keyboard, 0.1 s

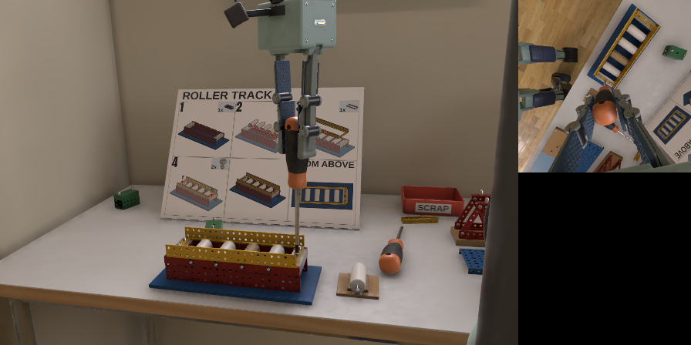R 48 122 623, 0 100 0, -56 0 83, 31. Base. Camera 347, -1 26 97, 100 3 0

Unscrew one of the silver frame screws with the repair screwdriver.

> q12 x9
